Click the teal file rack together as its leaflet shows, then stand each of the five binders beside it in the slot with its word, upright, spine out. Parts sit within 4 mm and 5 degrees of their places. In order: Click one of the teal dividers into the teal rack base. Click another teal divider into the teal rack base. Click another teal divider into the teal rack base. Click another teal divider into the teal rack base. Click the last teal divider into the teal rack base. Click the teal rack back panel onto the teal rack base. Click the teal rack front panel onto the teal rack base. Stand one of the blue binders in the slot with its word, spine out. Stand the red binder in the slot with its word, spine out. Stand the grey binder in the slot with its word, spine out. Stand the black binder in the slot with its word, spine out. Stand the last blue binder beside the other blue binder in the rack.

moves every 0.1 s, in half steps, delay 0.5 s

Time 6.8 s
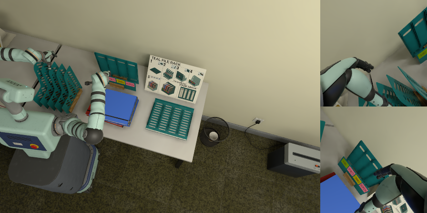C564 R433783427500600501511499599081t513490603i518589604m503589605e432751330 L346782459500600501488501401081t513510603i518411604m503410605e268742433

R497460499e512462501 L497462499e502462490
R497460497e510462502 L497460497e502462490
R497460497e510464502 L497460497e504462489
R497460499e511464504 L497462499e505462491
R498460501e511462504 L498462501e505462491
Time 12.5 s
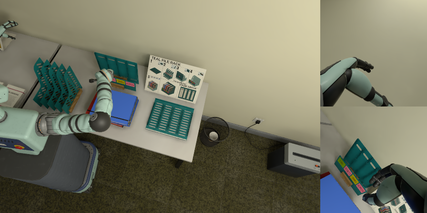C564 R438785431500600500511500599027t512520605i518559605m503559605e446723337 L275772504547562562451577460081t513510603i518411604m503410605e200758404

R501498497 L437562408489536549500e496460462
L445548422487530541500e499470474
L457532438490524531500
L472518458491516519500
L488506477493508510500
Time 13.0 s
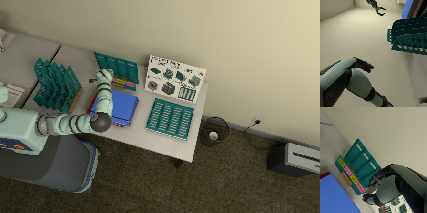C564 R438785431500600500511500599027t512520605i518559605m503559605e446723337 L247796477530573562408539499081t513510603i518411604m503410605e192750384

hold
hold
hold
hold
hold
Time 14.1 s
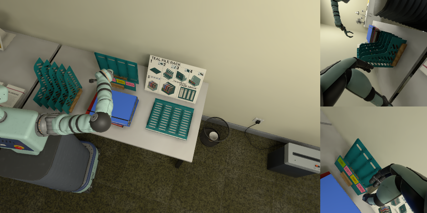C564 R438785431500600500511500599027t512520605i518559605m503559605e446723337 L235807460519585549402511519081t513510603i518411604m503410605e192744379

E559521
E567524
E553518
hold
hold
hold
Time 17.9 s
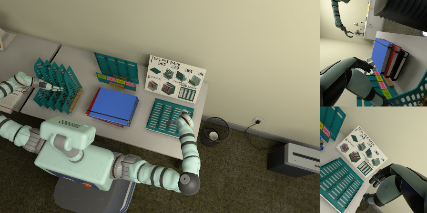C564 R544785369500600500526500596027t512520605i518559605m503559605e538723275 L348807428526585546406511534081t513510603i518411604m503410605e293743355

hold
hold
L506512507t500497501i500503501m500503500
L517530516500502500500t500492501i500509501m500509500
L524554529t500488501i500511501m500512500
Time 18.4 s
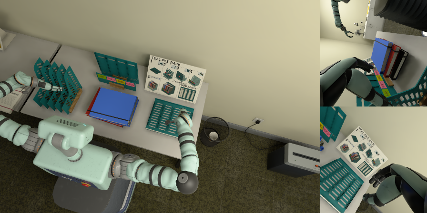C564 R544785369501600500526500596027t512520605i518559605m503559605e537723275 L347807429526585546406511534081t513510603i518411604m503410605e293743355

L528574540t500488500i500512500m500512500
L525582547502500501500t500489500i500511500m500512500
L519584547t500489500i500511500m500512500
L511576540t500487500i500511500m500512500
L507562533t500488500i500511500m500512500
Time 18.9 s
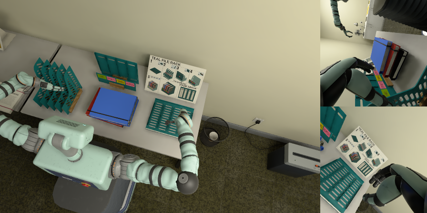C564 R544785369501600500526500596027t512520605i518559605m503559605e537723275 L350812432527585545407511534075t513505605i518418606m503416605e293753360

L506538523t500490500i500511500m500511500
L504520513t500492500i500506500m500505500
L502506506t500497500i500504500m500504500
L500500500500500500500t500500499m500501500
Lt500495499i500505499m500503499
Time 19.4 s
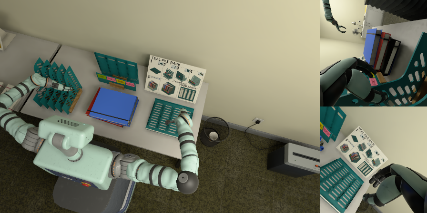C564 R544785370501600500526500596027t512520605i518559605m503559605e537723275 L355833443527585545407511535043t513489605i518433606m504433605e298771370

Lt500498500i500503500m500502500
Lt500497500i500506500m500505500
Lt500497500
Lt500496500i500506500m500505500
Li500506500m500505500
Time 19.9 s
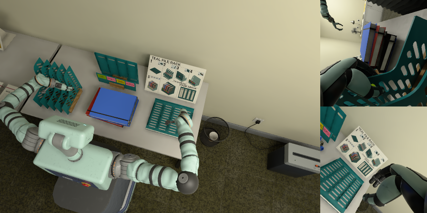C564 R544785369501600500526500596027t512520605i518559605m503559605e537723275 L356839447527585545407511535023t513479605i518444606m504444605e302777373

Lt500496500i500506500m500505500
Lt500496500i500506499m500505500
Lt500496500m500505500
Lt500496500m500505500
Lt500496499i500503499m500501499
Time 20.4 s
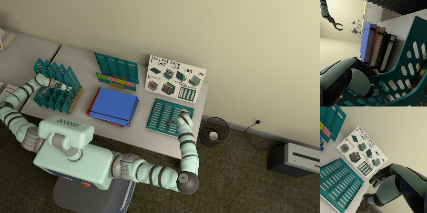C564 R544785369501600500526500596027t512520605i518559605m503559605e537723275 L356839447527585545407511535010t513474604i518452606m504450605e302777373

Lt501490496i499508497m500502498
Lt502483493i499512495m500504497
L501496498i499513494
L501488498t501483493i498514494m500505497
L502476499
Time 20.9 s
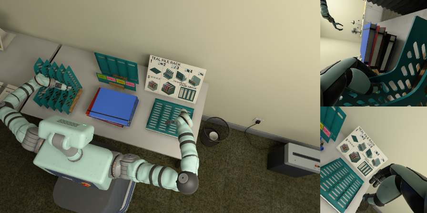C564 R544785369501600500526500596027t512520605i518559605m503559605e537723275 L356839447527585545407511535000t513469605i518457605m504456605e302777373

L506456498m501505498
L510434497m501504498
L512412497
L513398494
L519392493
L526396491
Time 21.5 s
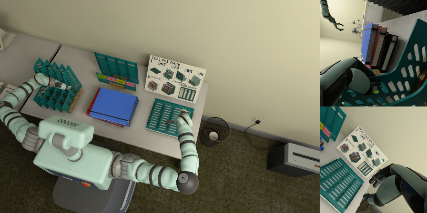C564 R544785369501600500526500596027t512520605i518559605m503559605e537723275 L356836447527585545407511535000t512468604i515458605m503457604e302776373

L543414490
L564438491
L586458489
L602472486
L610480484
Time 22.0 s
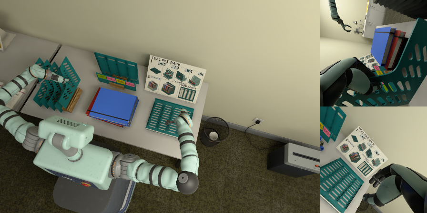C564 R544785369501600500526500596027t512520605i518559605m503559605e537723275 L361808446526585545407510535000t512468604i515458605m504457604e299760371

L609482482
L607478483502500499500
L604476486
L600478487
L592480487
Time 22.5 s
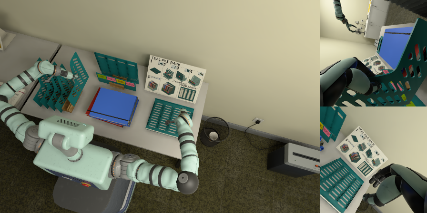C564 R544785369501600500526500596027t512520605i518559605m503559605e537723275 L383798443526585545407510535000t512468604i515458605m504457604e303759377

L570486489
L545490492
L521492494
L503496497
hold
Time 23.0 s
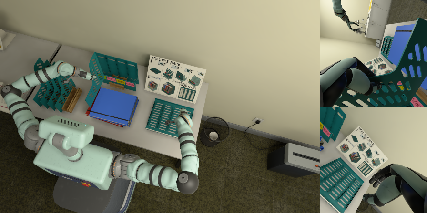C564 R544785369501600500526500596027t512520605i518559605m503559605e537723275 L414793440526585545407510535000t512468604i515458605m504457604e319759392

hold
Li501514493m500503498
hold
L498498499
hold
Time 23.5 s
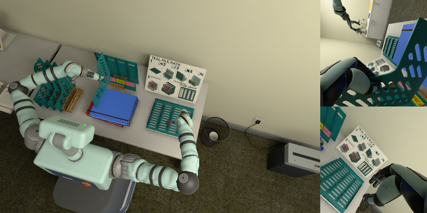C564 R544785369501600500526500596027t512520605i518559605m503559605e537723275 L421792439526585546407510535000t512468604i515458605m504457604e324759395

L498498499
hold
hold
hold
B500498500
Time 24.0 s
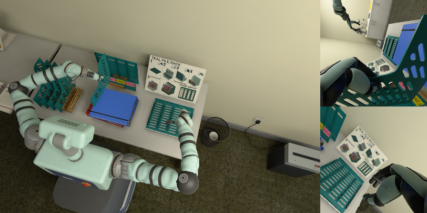C564 R544785369500600500526500596027t512520605i518559605m503559605e537723275 L421792439526585546407510535000t512468604i516458605m503456604e323759395

B500494500
B501487500
B501480500
L507496496501500502500 B501473500
B501467499
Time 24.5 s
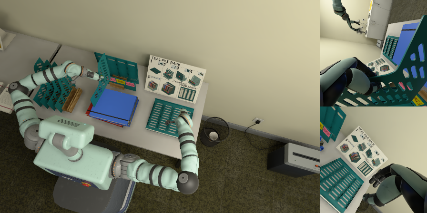C564 R544785369501600500526500596027t512520605i518559605m503559605e537723275 L421792439526585546407510535000t512468604i516458605m503456604e324759395

B502461499
B502455500
B502450500
L503496497 B502446499
B502441499
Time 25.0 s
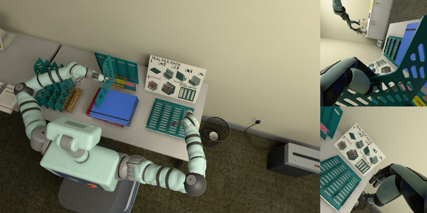C564 R556785367501600500526500596027t512520605i518559605m503559605e549723272 L432792436526585546407510535000t512468604i516458605m503456604e336759393

B502437499
B503435499
B503432499
B503430500
Li500513494m500503499 B503430500
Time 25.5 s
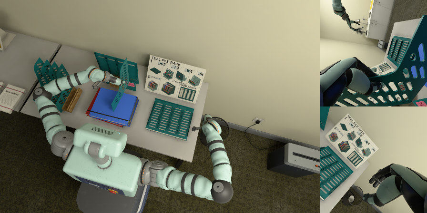C564 R580785360501600500527500596027t512520605i518559605m503559605e571723267 L457792430526585545407510535000t512468604i516458605m503456604e357759388

B503429499
B503429499
B503431499
B502433499
B502435499
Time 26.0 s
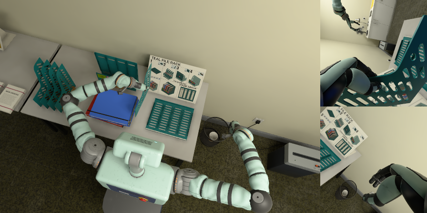C564 R617785351501600500527500596027t512520605i518559605m503559605e606723258 L494792422526585545407510535000t512468604i516458605m503456605e393759379

B503438499
Li500515493 B503442500
B502446500
Li500514494 B502451499
Li498511495 B502456499
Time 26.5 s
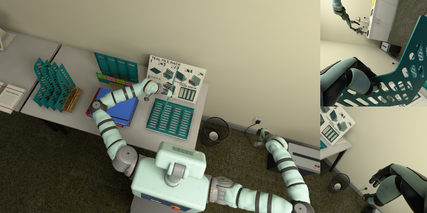C564 R659785341500600500527500596027t512520605i518559605m503559605e651723246 L536792411526585545407510536000t512468604i516458605m503456605e438759369

B501461500
Li500514493m501504498 B501467500
Li501516493 B501474500
B501481500
Li499513494 B501488500
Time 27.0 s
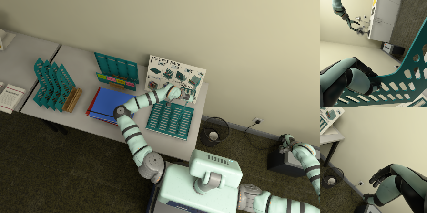C564 R688785333500600500527500596027t512520605i518559605m503559605e679723239 L565792405526585545407510536000t512468604i516458605m503456605e467759362

Li498510495m500505498
hold
hold
Li501515493m500504498
hold
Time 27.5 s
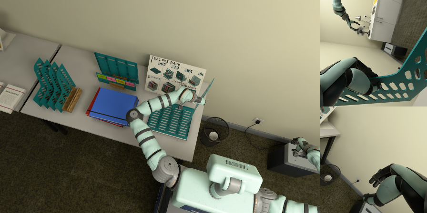C564 R700785330500600500527500596027t512520605i518559605m503559605e692723236 L578792401526585545407510536000t512468604i518460605m504455605e479759359

hold
Lt503483493i500513494
hold
hold
L495512497499498498500i501514493
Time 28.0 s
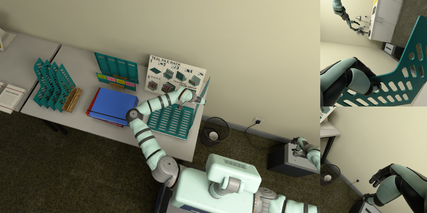C564 R700785330501600500527500596027t512520605i518559605m503559605e692723236 L577792402527585545407510536000t512468604i517458605m503456605e480759359

L496530495497494497500
L496552493493490498500
L496572495491486496500i500513494
L499586496489486497500
L501592498487490499500
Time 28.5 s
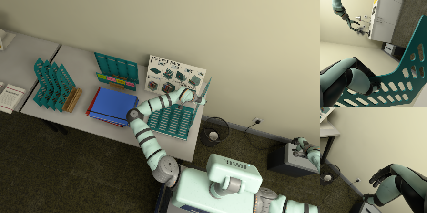C564 R700785330501600500527500596027t512520605i518559605m503559605e692723236 L577793401527585545407510535000t512468604i515458605m503456605e480760359

L502586499487494499500
L500574500490498501500
L498558499494500502500
L497542497
L496526495
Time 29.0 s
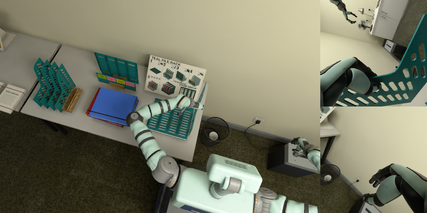C564 R700785330501600500527500596027t512520605i518559605m503559605e692723236 L577815401524589539404515524000t512468604i516458605m503456605e480771358

L497512497500498500500
L498504499
hold
hold
hold
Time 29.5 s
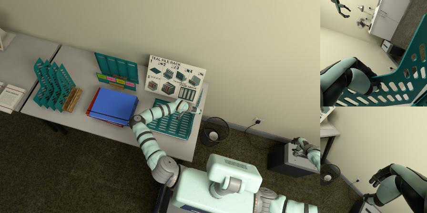C564 R700785330501600500527500596027t512520605i518559605m503559605e692723236 L577830400523591535404516522000t512468604i516458605m503456605e482779358

L498498499500502500500
L496502501
L496504501501502502500
L498504501
L500506500
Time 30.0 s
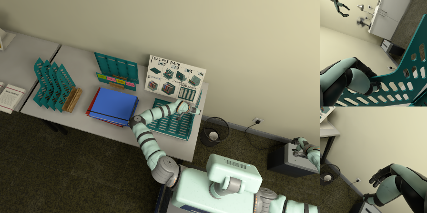C564 R700785330501600500527500596027t512520605i518559605m503559605e692723236 L577831401523591535404516521000t512468604i516458605m503456605e482780358

L499508498
L499506498
L499504498
hold
hold
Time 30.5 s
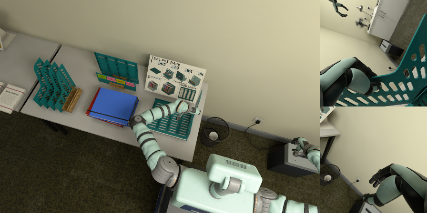C564 R700785330501600500527500596027t512520605i518559605m503559605e692723236 L576833401522591534404515523000t512468604i516458605m503456605e483781358

hold
L498498501502500499500
L499502504506500498500
L501504510508500498500
L501506512510500497500
L502508508512500497500
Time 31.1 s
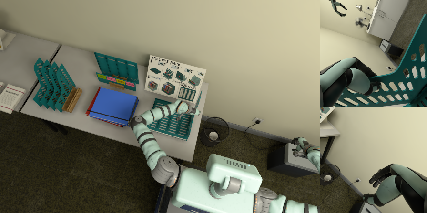C564 R700785330501600500527500596027t512520605i518559605m503559605e692723236 L577835401522591534404515523000t512468604i516458605m503456605e483782358

L501506502512500497500
L499506496510500497500
L495506491508500498500
L495510489506500498500
L495512491
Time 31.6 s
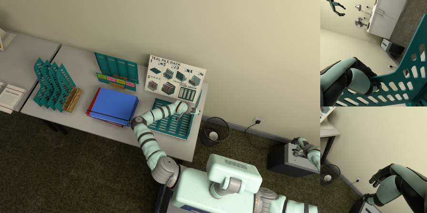C564 R700785330501600500527500596027t512520605i518559605m503559605e692723236 L577837404524588540404515524000t512468604i516458605m503456605e484784357

L498508494
L499506496
L499504498500500500500
hold
hold
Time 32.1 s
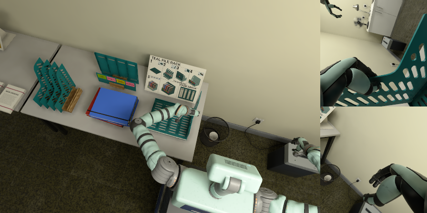C564 R700785330501600500527500596027t512520605i518559605m503559605e692723236 L577840403526585546404515525000t512468604i516458605m503456605e483786355

L498498501
hold
hold
hold
Lt502490497i500508497m500503499
Lt500498500i500501500m500501500
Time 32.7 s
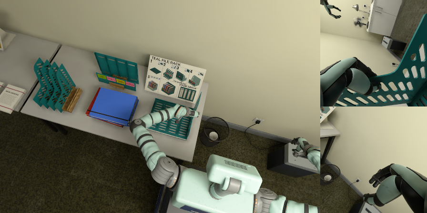C564 R700785330501600500527500596027t512520605i518559605m503559605e692723236 L577840402526584547404515525000t512468604i516458605m503456605e483786355

Lt500501500i500499500m500499500
Lt500501500i500499500m500498500
Lt500502499i500496500m500498499
Lt500502500i500496500m500497500
Lt500508500i499487500m500491500
Lt501513500i500480498m500487500
Lt501510501i501482499m500488500
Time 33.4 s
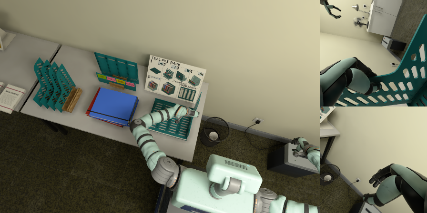C564 R700785330501600500527500596027t512520605i518559605m503559605e692723236 L577840402526585547404515525001t512469604i517457606m503455606e483786355

Li501491499
Lt500501500i501499500m501497500
hold
L499494496
L498490492
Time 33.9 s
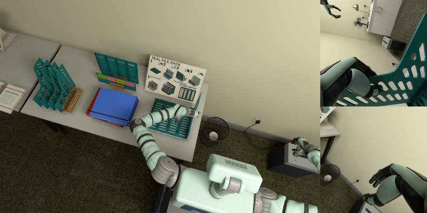C564 R700785331501600500527500596027t512520605i518559605m503559605e692723236 L577841403526585547404515525023t512479604i516444605m503444605e483786355

L494478485
L490456474t500495500i500502500m500501500
L487438462t500499500i500500501
L482428457t500497500i500501500
L468428461t500501500m500501500
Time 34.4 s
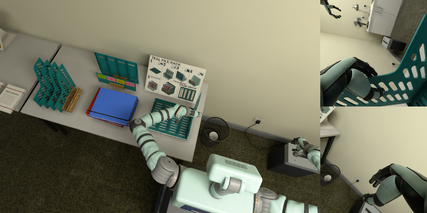C564 R700785330501600500527500596027t512520605i518559605m503559605e692723236 L577840402526585547404515525030t513482604i517439605m504439605e482786355

L448438471500502500500
L429450485500504500500
L412464498501504502500
L400474506499506502500
L393478506499506502500
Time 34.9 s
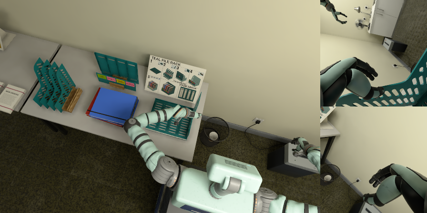C564 R700785330500600500527500596027t512520605i518559605m503559605e692723236 L572824393526584547404515525026t513479604i517441605m504440605e473776352

L393480504501504502500
L393482504501504502500
L393482504501506502500
L393482506501506502500
L395480505501504502500
